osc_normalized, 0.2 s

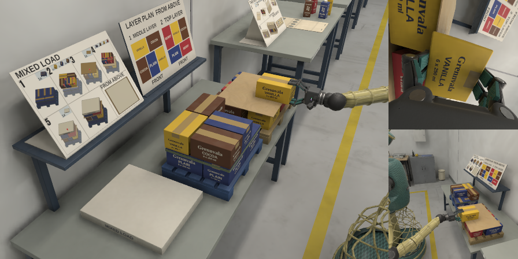R 761 -175 201, 97 23 0, 0 0 100, 92. Base. Camera 65 1311 1040, 55 -61 -56, -74 -67 0

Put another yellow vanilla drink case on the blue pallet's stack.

[-0.001, 0.000, 0.035, 0.000, 0.000, 0.000, -0.21, 0.000, 0.000, 0.000]
